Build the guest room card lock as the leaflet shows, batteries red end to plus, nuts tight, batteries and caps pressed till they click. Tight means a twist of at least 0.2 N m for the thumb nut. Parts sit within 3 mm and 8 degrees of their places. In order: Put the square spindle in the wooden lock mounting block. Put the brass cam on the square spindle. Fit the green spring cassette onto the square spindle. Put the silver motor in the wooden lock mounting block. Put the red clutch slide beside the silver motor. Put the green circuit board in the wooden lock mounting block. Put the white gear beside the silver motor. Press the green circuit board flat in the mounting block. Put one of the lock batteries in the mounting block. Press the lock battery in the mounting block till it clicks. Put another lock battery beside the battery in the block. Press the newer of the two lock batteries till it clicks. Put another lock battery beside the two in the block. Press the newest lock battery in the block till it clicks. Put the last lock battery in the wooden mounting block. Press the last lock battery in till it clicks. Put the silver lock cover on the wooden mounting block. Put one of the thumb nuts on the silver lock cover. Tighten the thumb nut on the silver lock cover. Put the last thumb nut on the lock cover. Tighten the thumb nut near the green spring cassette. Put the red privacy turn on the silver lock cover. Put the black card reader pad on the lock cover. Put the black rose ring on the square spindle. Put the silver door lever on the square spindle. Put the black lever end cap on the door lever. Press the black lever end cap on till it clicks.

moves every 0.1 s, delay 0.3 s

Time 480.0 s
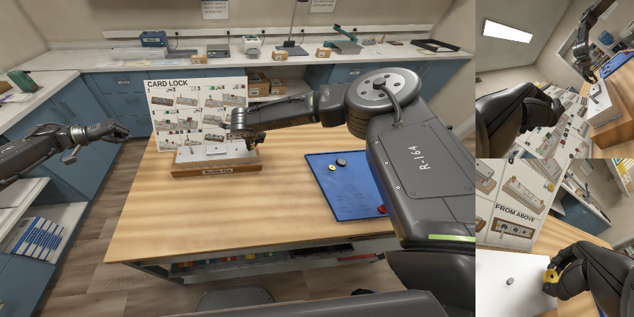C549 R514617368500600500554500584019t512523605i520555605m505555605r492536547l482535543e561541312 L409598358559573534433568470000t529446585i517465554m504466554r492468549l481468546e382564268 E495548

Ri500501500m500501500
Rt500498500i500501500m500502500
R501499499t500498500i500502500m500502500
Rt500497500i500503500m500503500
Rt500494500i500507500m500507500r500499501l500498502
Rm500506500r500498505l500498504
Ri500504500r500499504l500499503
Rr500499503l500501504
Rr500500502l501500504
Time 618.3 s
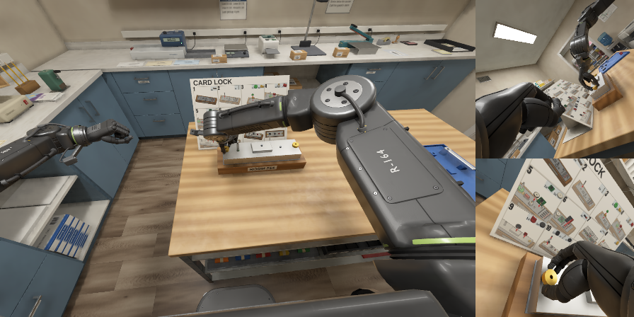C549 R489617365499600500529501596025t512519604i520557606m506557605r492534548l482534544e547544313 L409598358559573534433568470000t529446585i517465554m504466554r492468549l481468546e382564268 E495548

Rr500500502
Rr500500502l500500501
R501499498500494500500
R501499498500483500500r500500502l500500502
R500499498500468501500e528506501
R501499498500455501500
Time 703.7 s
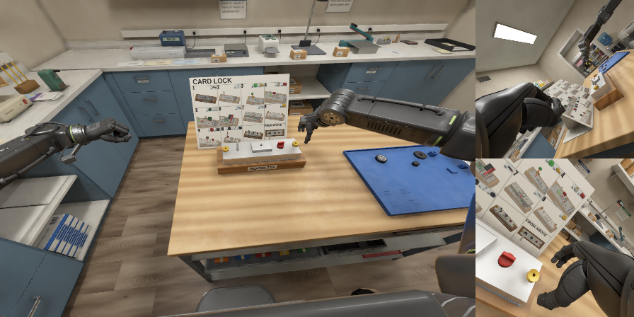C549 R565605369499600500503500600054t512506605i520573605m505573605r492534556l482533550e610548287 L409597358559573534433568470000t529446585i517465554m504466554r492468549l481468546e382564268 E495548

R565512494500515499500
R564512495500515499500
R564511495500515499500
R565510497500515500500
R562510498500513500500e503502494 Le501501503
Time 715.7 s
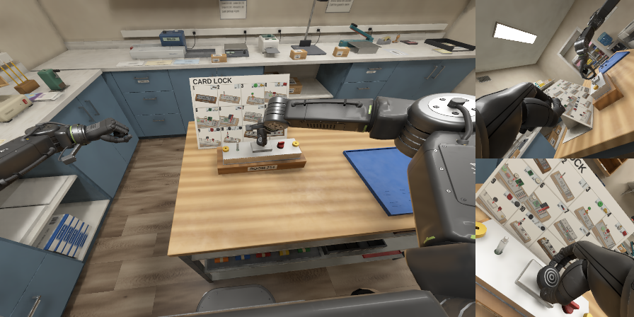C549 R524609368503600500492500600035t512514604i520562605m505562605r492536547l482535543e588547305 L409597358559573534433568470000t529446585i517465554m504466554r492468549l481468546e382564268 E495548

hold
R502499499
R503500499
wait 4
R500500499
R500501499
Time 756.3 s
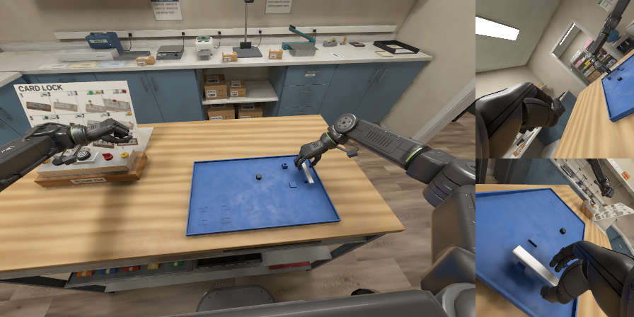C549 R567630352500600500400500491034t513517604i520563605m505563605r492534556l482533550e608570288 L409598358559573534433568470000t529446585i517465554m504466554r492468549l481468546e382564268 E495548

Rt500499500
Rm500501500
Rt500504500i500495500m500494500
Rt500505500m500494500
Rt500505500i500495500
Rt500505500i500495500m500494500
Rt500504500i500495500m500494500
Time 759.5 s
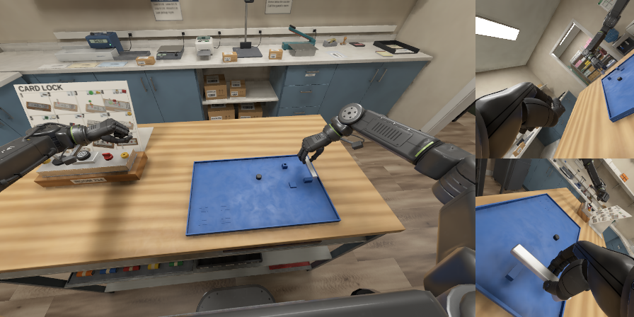C549 R566620352500600500400500491013t513525604i519551605m506551606r491535547l482535543e610566287 L409597358559573534433568470000t529446585i517465554m504466554r492468549l481468546e382564268 E495548

hold
hold
hold
B500502500
B500507500
B500514500
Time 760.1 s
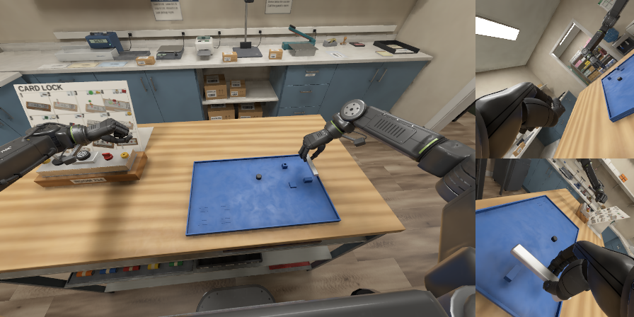C549 R566618352500600500400500491013t513525604i519551605m506551606r491535547l482535543e610564287 L409597358559573534433568470000t529446585i517465554m504466554r492468549l481468546e382564268 E495548

B500522500
B499529500
B499536500
B499543500
B500550500
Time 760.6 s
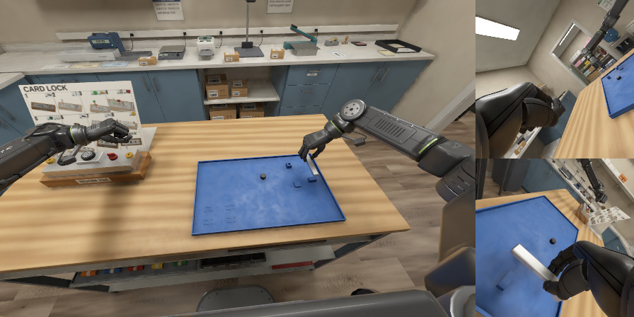C549 R566618352500600500400500491013t513525604i519551605m506551606r491535547l482535543e610564287 L408597358559573534433568470000t529446585i517465554m504466554r492468549l481468546e382564268 E495548

B500555499
B500560499
B499564500
B499567500
B499569500
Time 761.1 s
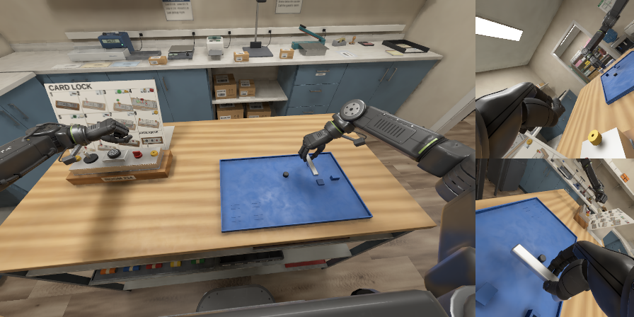C549 R566618352500600500400500491013t513525604i519551605m506551606r491535547l482535543e612564287 L409597358559573534433568470000t529446585i517465554m504466554r492468549l481468546e384564268 E495548

B499571500
B499573500
B499573500
B499572500
B499569500
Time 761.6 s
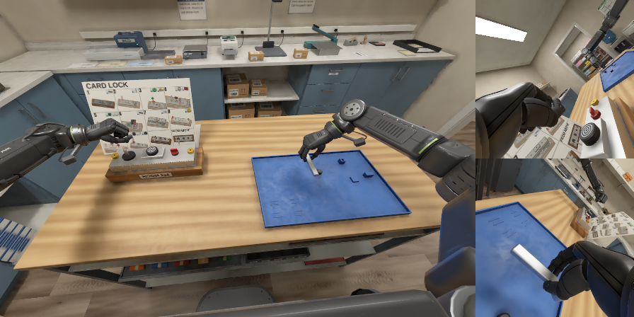C549 R566618352500600500400500491013t513525604i519551605m506551606r491535547l482535543e613564287 L409597358559573534433568470000t529446585i517465554m504466554r492468549l481468546e385564268 E495548

B499567499
B499564499
B500560500
B500555500
B499550500
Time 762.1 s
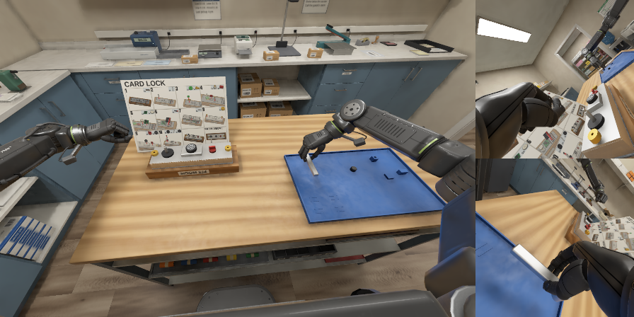C549 R566618352501600500400500491013t513525604i519551605m506551606r491535547l482535543e614564287 L409597358559573534433568470000t529446585i517465554m504466554r492468549l481468546e385564268 E495548

B499544500
B500537500
B500529500
B500522500
B500515500
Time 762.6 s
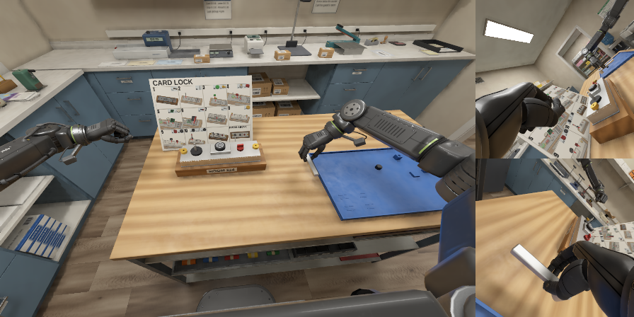C549 R567617352501600500400501491013t513525604i519551605m506551606r491535547l482535543e613564287 L409598358559573534433568470000t529446585i517465554m504466554r492468549l481468546e385564268 E495548

hold
hold
hold
hold
hold
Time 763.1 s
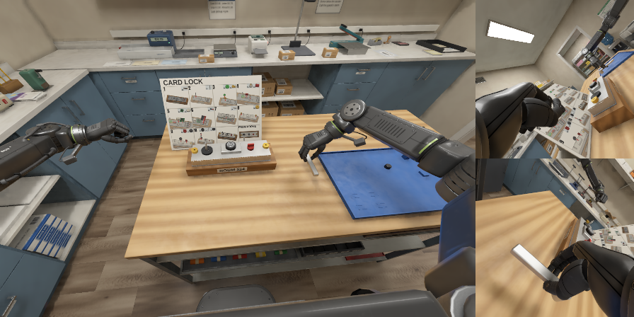C549 R567617352501600500400501491013t513525604i519551605m506551606r491535547l482535543e611564287 L409598358560573534433568470000t529446585i517465554m504466554r492468549l481468546e383564268 E495548

hold
hold
R500499499
hold
hold
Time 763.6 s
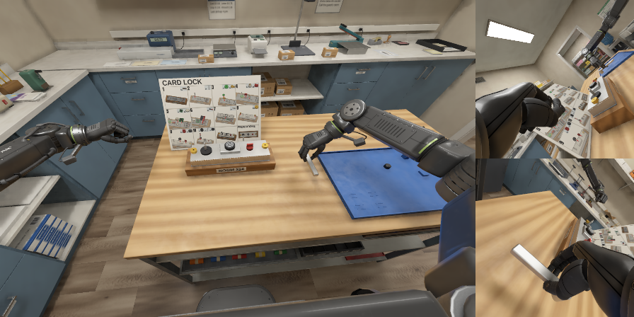C549 R566618352500600500400500491013t513525604i519551605m506551606r491535547l482535543e610564287 L409597358559573534433568470000t529446585i517465554m504466554r492468549l481468546e382564268 E495548

hold
R488489499500500501500
R475479500500499502500
R466469501501499503500
R463466502501499503500
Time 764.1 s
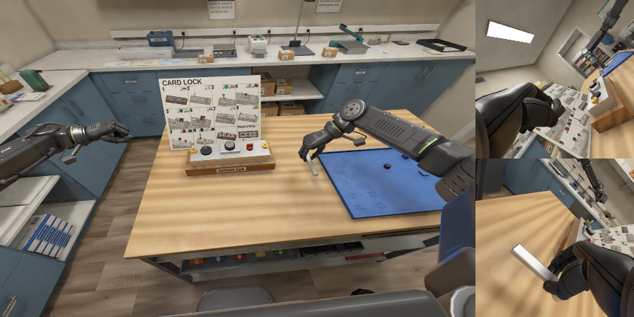C549 R566618352500600500400500491013t513525604i519551605m506551606r491535547l482535543e610564287 L409597358559573534433568470000t529446585i517465554m504466554r492468549l481468546e382564268 E495548

R462464501501499503500
R461466499500499503500
R456473498e485490516
R450482499
R443489499
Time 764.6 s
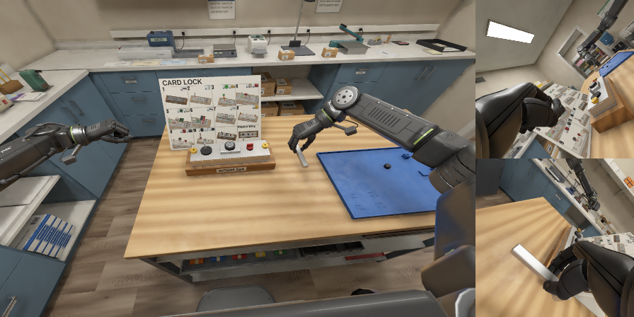C549 R553606353497600501401497489013t513525604i519551605m506551606r491535547l482535543e607562290 L409597358559573534433568470000t529446585i517465554m504466554r492468549l481468546e382564268 E495548

R440492500
R440493500
R441492500
R441491500e465494522
R441491500
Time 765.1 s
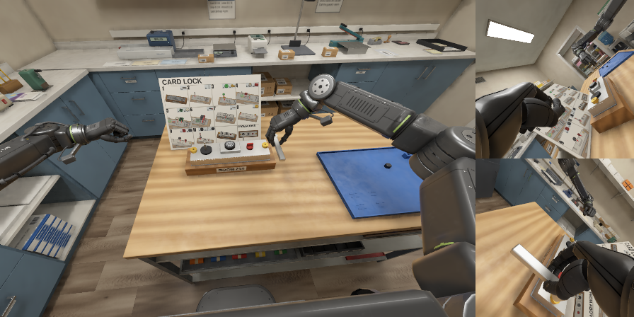C549 R531599354496600500401496489013t513525604i519551605m506551606r491535547l482535543e600559297 L409597358559573534433568470000t529446585i517465554m504466554r492468549l481468546e382564268 E495548

R441491501
R441492501
R441492502t501520493i500492497r500501499
R443493502e453493516
R452495501e459494511
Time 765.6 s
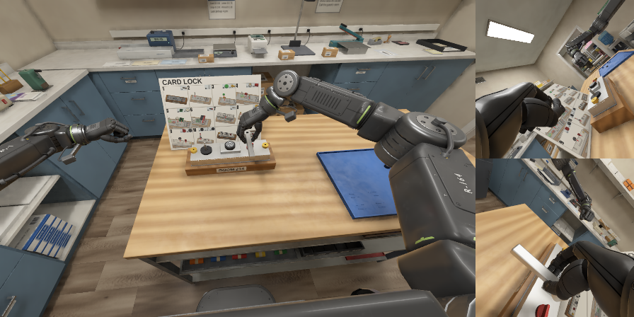C549 R507596354496600500401496489013t513525604i519551605m506551606r491535547l482535543e586557306 L409597358559573534433568470000t529446585i517465554m504466554r492468549l481468546e382564268 E495548

R462497499
R469499498
R472501497
R472502497
R471502497
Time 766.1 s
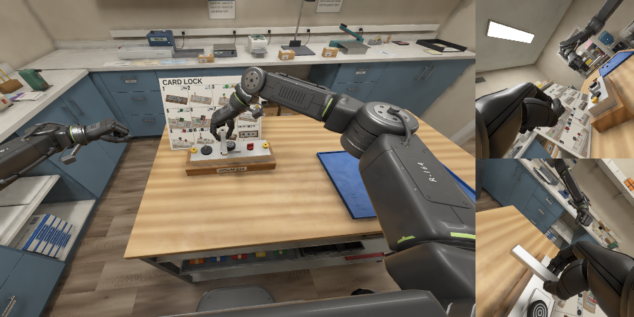C549 R486594355496600500401496489013t513525604i521551605m506551606r491536547l482535543e569555312 L409597358559573534433568470000t529446585i517465554m504466554r492468549l481468546e382564268 E495548

R470502497
R472503497
R480505498
R490508499
R497510499
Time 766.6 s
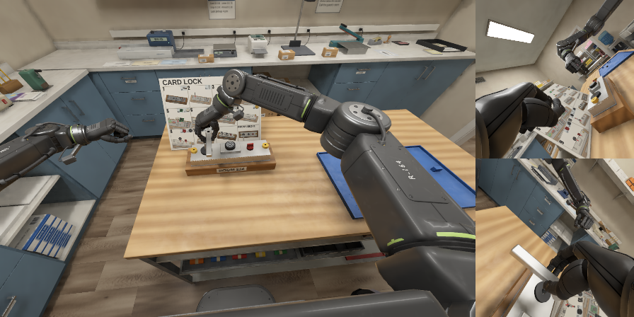C549 R474595355496600500401496489013t513525604i521551605m506551606r491536547l482535543e559556314 L409597358559573534433568470000t529446585i517465554m504466554r492468549l481468546e382564268 E495548

R500511500
hold
hold
hold
R501500498
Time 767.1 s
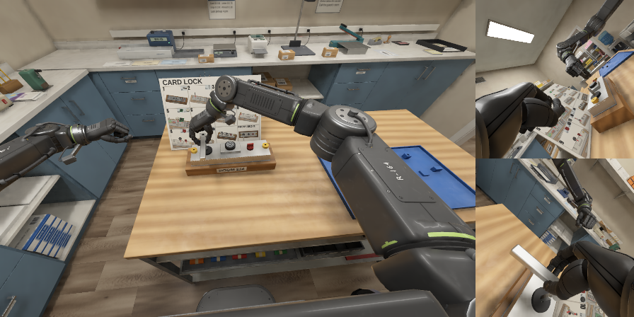C549 R470599355496600500401496489013t513525604i521551605m506551606r491536547l482535543e553558314 L409597358559573534433568470000t529446585i517465554m504466554r492468549l481468546e382564268 E495548

hold
hold
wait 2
R502498498t502521493m498489495
R503498498
hold
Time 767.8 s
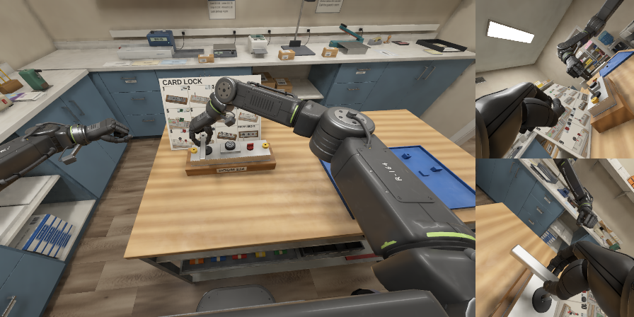C549 R470600355496600500401496489013t513525604i521551605m506551606r491536547l482535543e553559314 L409597358559573534433568470000t529446585i517465554m504466554r492468549l481468546e382564268 E495548

R502499499
hold
Rm500490495
hold
R501499498500500499500
R501500497500500498500
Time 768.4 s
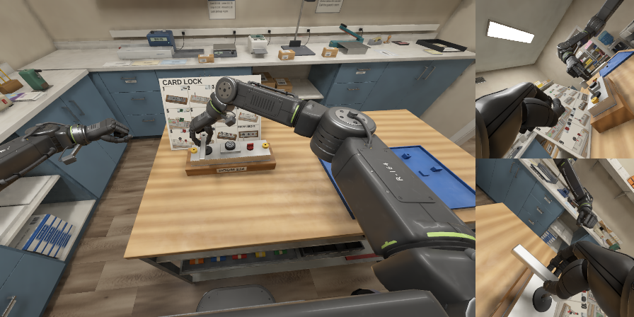C549 R470600355496600500401496489013t513526604i521551605m504551606r491536547l482535543e554559314 L409597358559573534433568470000t529446585i517465554m504466554r492468549l481468546e382564268 E495548

R501501497500499497500
R501501498
hold
R502500499
hold
hold
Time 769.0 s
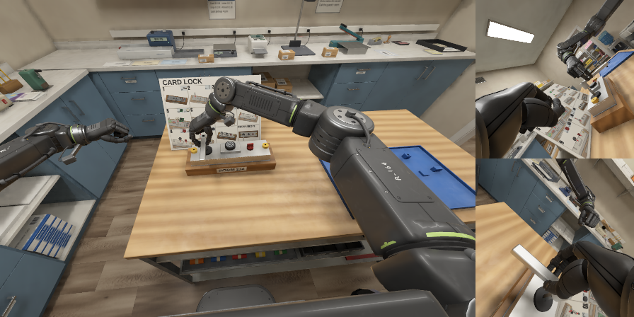C549 R470600354498600500401498488013t513526604i521551605m504551605r491536547l482535543e553558314 L409597358559573534433568470000t529446585i517465554m504466554r492468549l481468546e382564268 E495548

hold
R501500498
R500502498e498498499
R500503498
hold
R501502499
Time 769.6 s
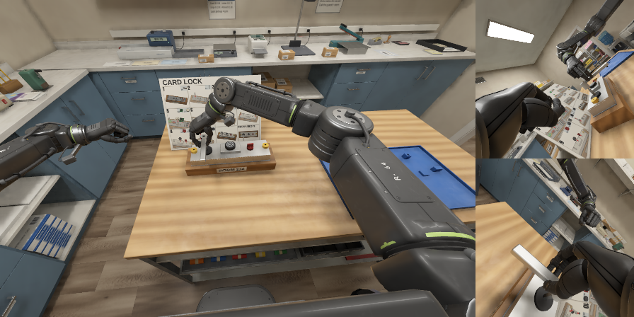C549 R470601355498600500401498488013t513526604i521551605m504551605r491536547l482535543e552558314 L409597358559573534433568470000t529446585i517465554m504466554r492468549l481468546e382564268 E495548

R502502499
hold
hold
hold
R501499499
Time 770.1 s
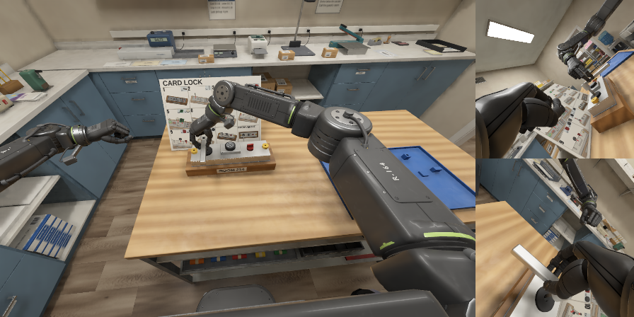C549 R470603354498600500401498488013t513526604i521551605m504551605r491536547l482535543e552559314 L409598358559573534433568470000t529446585i517465554m504466554r492468549l481468546e382565268 E495548

hold
hold
R502501498
R502502498
R502503498i498491497m500490496
R502503498
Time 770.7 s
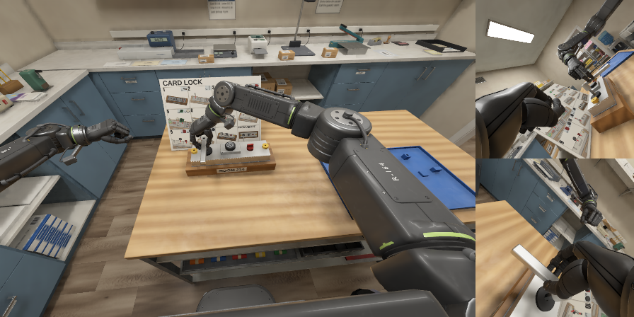C549 R470603355498600500401498488013t513526604i521551605m504551605r491536547l482535543e552559314 L409598358559573534433568470000t529446585i517465554m504466554r492468549l481468546e382564268 E495548

R501503499
R501502499
R501501499
hold
hold
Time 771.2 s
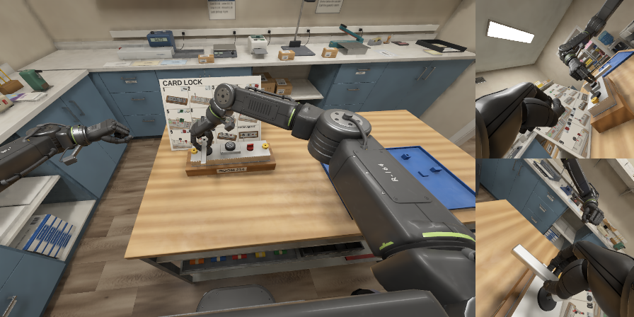C549 R470605354498600500401498488013t513526604i520551605m505551606r491536547l482535543e552560314 L409598358559573534433568470000t529446585i517465554m504466554r492468549l481468546e382564268 E495548

hold
R501501499
R501503499
R501504498
R501505498
R501505498
R501504499
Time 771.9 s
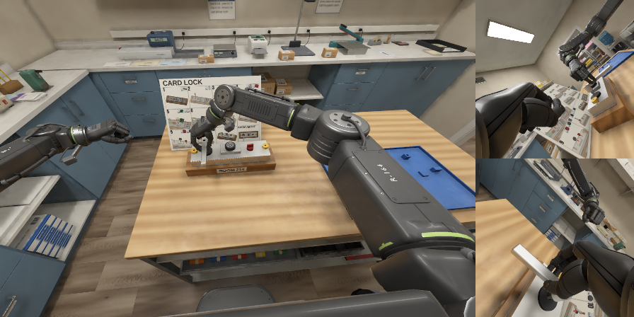C549 R470606355498600500401498488013t513526604i520551605m505551606r491536547l482535543e552560314 L409598358559573534433568470000t529446585i517465554m504466554r492468549l481468546e382564268 E495548

R501504499
R502505499
R502505499
R502505498
R501504498
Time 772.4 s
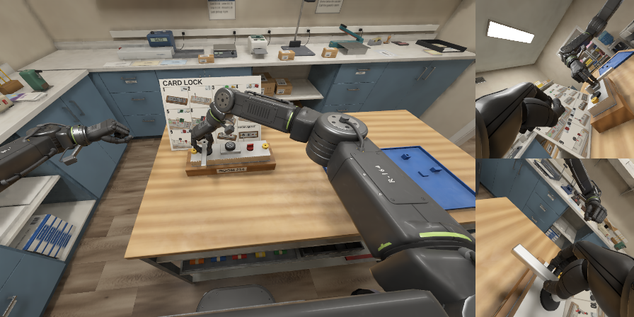C549 R470608355498600500401498488013t513526604i520551605m505551606r491536547l482535543e552562314 L409598358559573534433568470000t529446585i517465554m504466554r492468549l481468546e382564268 E495548

R501504498
hold
hold
hold
hold
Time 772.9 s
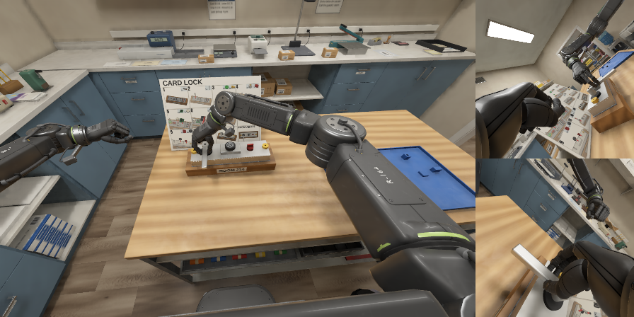C549 R470610354498600500401498488013t513526604i520551605m505551606r491536547l482535543e552563314 L409598358559573534433568470000t529446585i517465554m504466554r492468549l481468546e382564268 E495548

hold
R501501498
R501503498
hold
hold
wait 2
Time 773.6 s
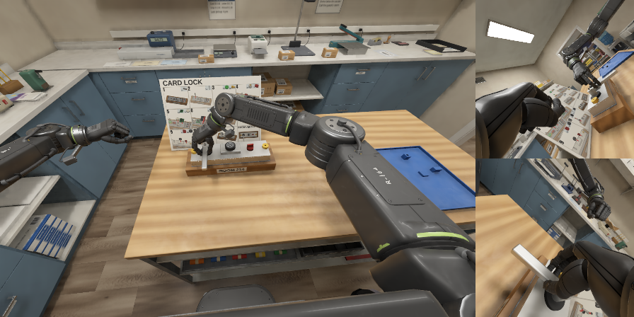C549 R470612354498600500401498488013t513526604i520551605m505551606r491536547l482535543e552563314 L409598358559573534433568470000t529446585i517465554m504466554r492468549l481468546e382565268 E495548

R501500499t501515495i498492498m500492497
Rt500505499i499497499m500497499
Rt500499500i500501500m500501500
Rt500499500
Rt500499500i501502500m500502500
Rt500498500i500503500m500502500
Rt500495500i500506500m500507500r500499501l500500501
Rt500493500i500507500m500509500l500499503
Rt500495500m500507499r500498505
Ri500503500m500503499r500499503l501498503
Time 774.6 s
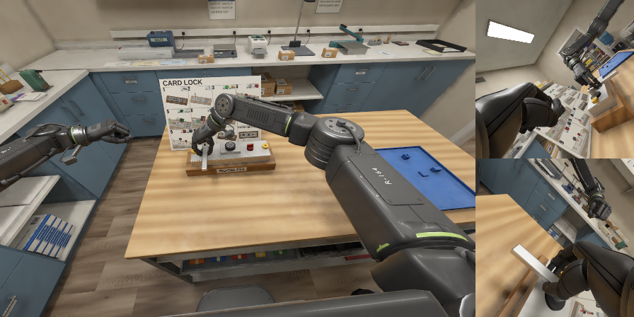C549 R470612355498600500401498488018t513523605i520554605m505553606r491536547l482535543e552564314 L409598358559573534433568470000t529446585i517465554m504466554r492468549l481468546e382565268 E495548

Rr500499506l501499503
hold
Rr500500504
Rl500500501
Rl500500502
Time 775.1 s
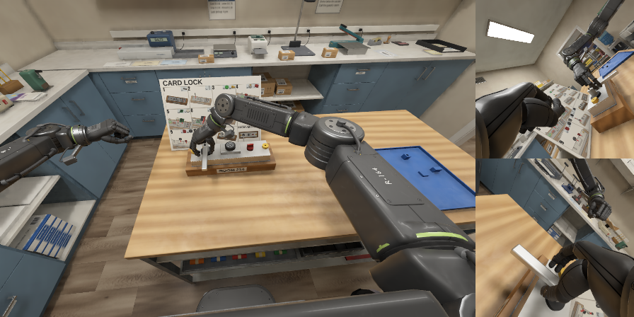C549 R470612354498600500401498488032t513517605i520561605m505562605r491534552l482533547e552564314 L409598358559573534433568470000t529446585i517465554m504466554r492468549l481468546e382565268 E495548

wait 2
R502491499t500499500i500501500m500501500
R501482499
R501474499
R503473499501501500500
R518477498500504500500e518485501
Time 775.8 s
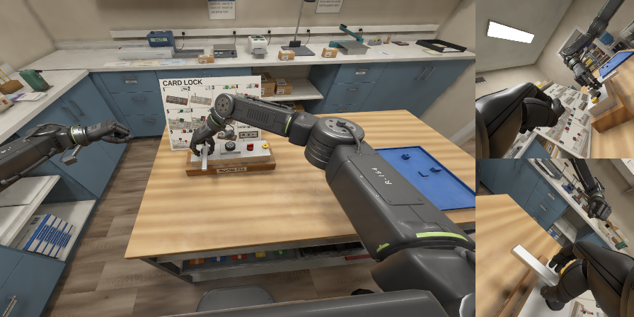C549 R470612354498600500401498488032t513517605i520561605m505562605r491534556l482533550e552564314 L409598358559573534433568470000t529446585i517465554m504466554r492468549l481468546e382565268 E495548

R535482498500508499500
R549487498499511499500
R555490499499512499500
R559496499499515499500
R563500499499518499500e557494485
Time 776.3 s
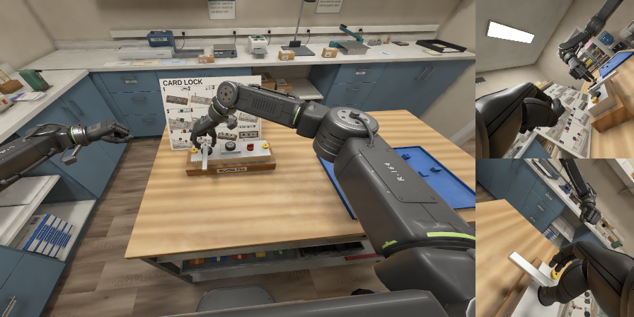C549 R474602355499600501400499492034t513516605i520562605m505562605r491534556l482533550e557558314 L409598358559573534433568470000t529446585i517465554m504466554r492468549l481468546e383564268 E495548

R566504500500521499500e558494480
R568505502500522500500e557495476
R569505503500523500500e554497473
R570505502499523500500e549498471
R570504501499523500500e547498468
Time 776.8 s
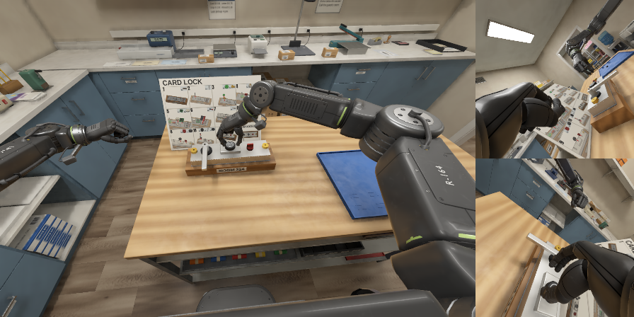C549 R497600355500600501401500514034t513516605i520562605m505562605r491534556l482533550e580555309 L409597358559573534433568470000t529446585i517465554m504466554r492468549l481468546e382564268 E495548

R571504499499522500500e544498466
R571502500500522500500
R572502500500522500500
R571503501500523500500
R571505501499523499500
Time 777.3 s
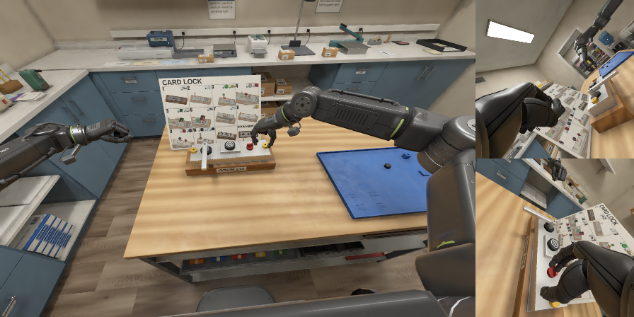C549 R525602356500600500411500545034t513516605i520562605m505562605r491534556l482533550e601553296 L409597358559573534433568470000t529446585i517465554m504466554r492468549l481468546e382564268 E495548

R570508500499522499500
R569510500500522499500
R567509499500522500500e519501469
R566507499500522499500
R565506500500522500500
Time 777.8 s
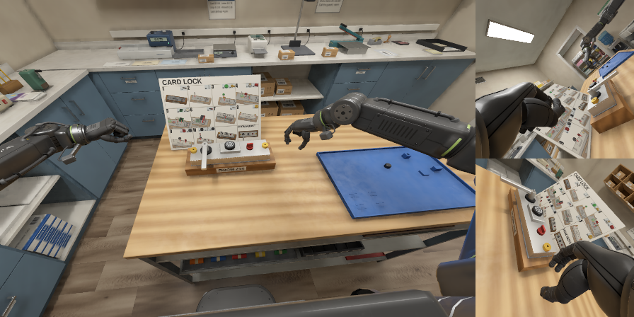C549 R554604357500600500429500570034t513516605i520562605m505562605r491534556l482533550e615554281 L409597358559573534433568470000t529446585i517465554m504466554r492468549l481468546e382564268 E495548

R566507500500522499500
R566509500500522499500
R566511500500522499500
R565511500500522500500
R565510499500522500500
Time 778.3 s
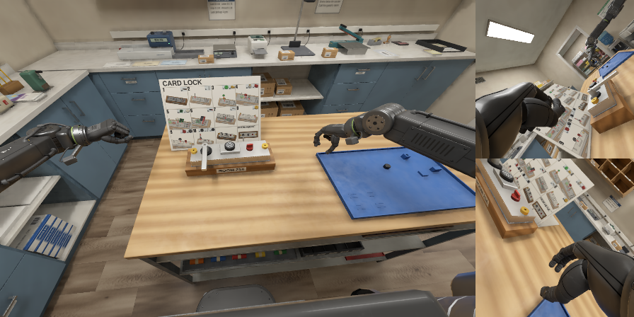C549 R581608357500600500454500589034t513516605i520562605m505562605r491534556l482533550e622556269 L409598358559573534433568470000t529446585i517465554m504466554r492468549l481468546e382565268 E495548

R565510499500522499500
R566510499500522499500
R566511500500522499500
R565511501500522499500
R559511501500519499500
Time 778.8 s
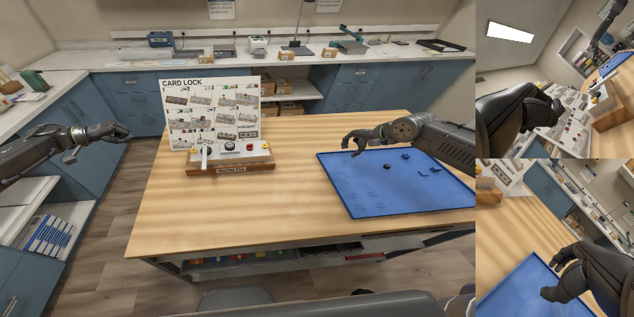C549 R607613357499600500483500599034t513516605i520562605m505562605r491534556l482533550e625557262 L409598358559573534433568470000t529446585i517465554m504466554r492468549l481468546e382565268 E495548

R551510500501516499500
R544510499501513499500
R540509499501512499500
R540508499500511499500e496501512
R540508499500511499500e495501514
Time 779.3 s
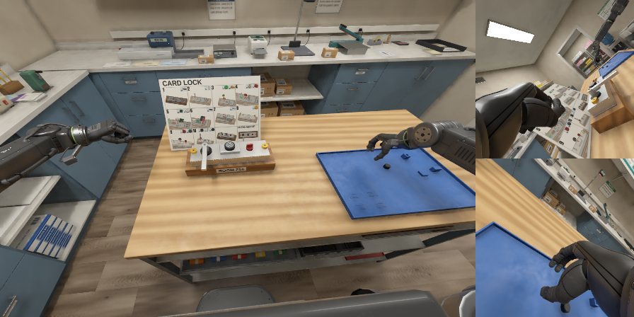C549 R630617357499600499510501600034t513516605i520562605m505562605r491534556l482533550e625558261 L409598358559573534433568470000t529446585i517465554m504466554r492468549l481468546e382565268 E495548

R541507499500512499500
R540508499500511499500
R530510499500508499500
R518514499
R507516499
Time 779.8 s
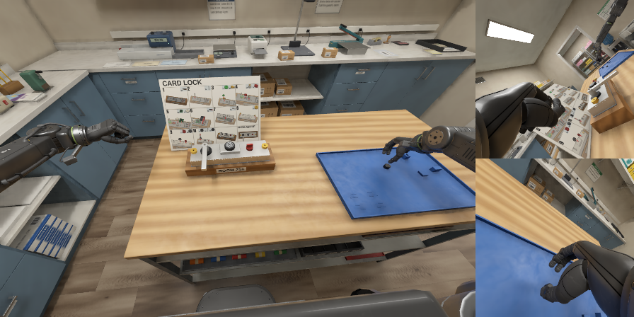C549 R647621357500600500526501597034t513516605i520562605m505562605r491534556l482533550e623559265 L409598358559573534433568470000t529446585i517465554m504466554r492468549l481468546e382565268 E495548

R502516499
R500511499
hold
R500501499501500500500
hold
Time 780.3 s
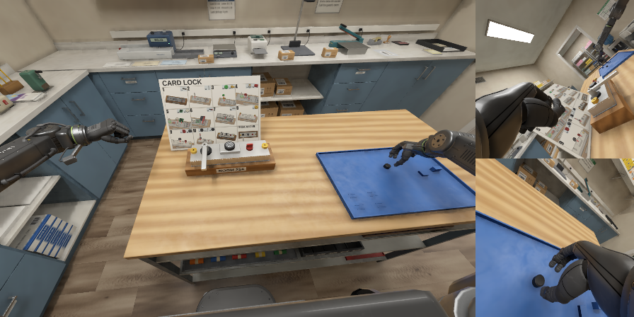C549 R657626357500600499534501594034t513516605i520562605m505562605r491534556l482533550e621561270 L409598358559573534433568470000t529446585i517465554m504466554r492468549l481468546e382565268 E495548

hold
hold
R498507500
R497514501500500501500
R497516501
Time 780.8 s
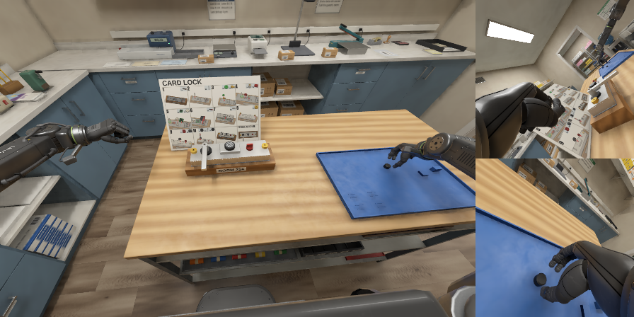C549 R658628357500600500534500594034t513516605i520562605m505562605r491534556l482533550e621562270 L409598358559573534433568470000t529446585i517465554m504466554r492468549l481468546e382565268 E495548

R498512501
R499508500
R499506500
R499504499
hold
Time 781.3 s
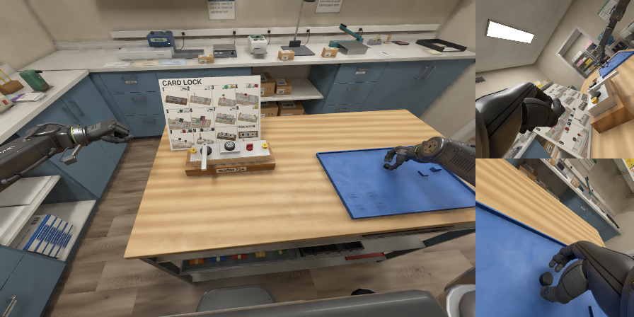C549 R657633358499600500534500594034t513516605i520562605m505562605r491534556l482533550e620564272 L409598358559573534433568470000t529446585i517465554m504466554r492468549l481468546e382565268 E495548

hold
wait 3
R498498499
hold
hold
hold
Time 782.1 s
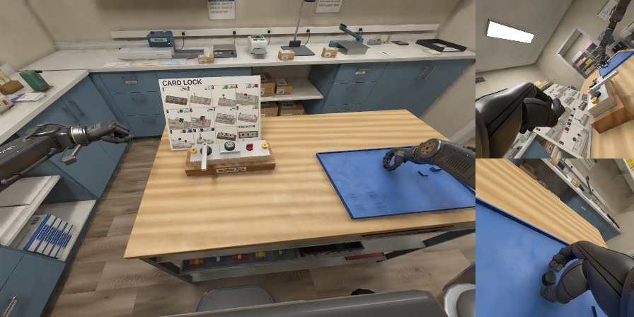C549 R657635358499600500534500594034t513516605i520562605m505562605r491534556l482533550e619565273 L409598358559573534433568470000t529446585i517465554m504466554r492468549l481468546e382565268 E495548

Rt500504500i500497500m500497500
Rt500506500i500494500m500495500
Rt500506500
Rt500505500i500494500m500495500
Rt500505500i500494500m500495500
Rt500505500i500494500m500495500
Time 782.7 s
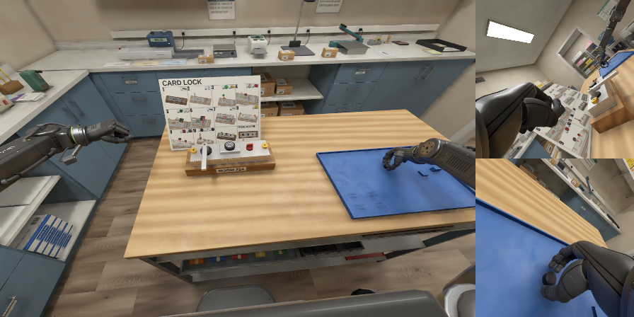C549 R656635358499600500534500594028t513519605i520559606m505560605r491534556l482533550e619565273 L409598358559573534433568470000t529446585i517465554m504466554r492468549l481468546e382565268 E495548

Rt500503500i500494500m500495500
Rt500504499i499498499m500499499
Rt501510497i499496498m500497498r500500498l500500499
Rt501516494i498494497m500494497l501500498
Rt501514496i499494498m500494498r500500497
